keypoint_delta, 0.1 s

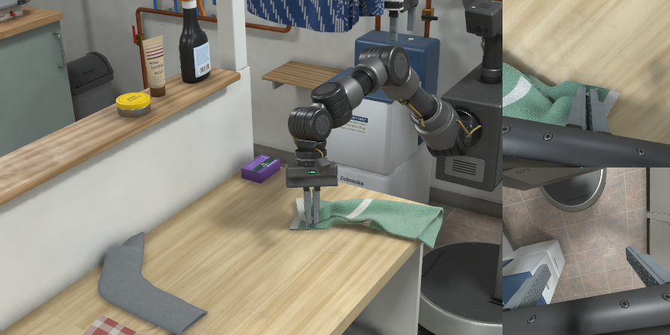R 425 673 2235, 0 100 0, -57 0 -82, 110. L 99 855 1467, 0 96 -28, -100 0 -1, 4. Camera 879, -2 44 90, 100 4 0

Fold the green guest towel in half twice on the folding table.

R500500500 L499503500506501500497501500
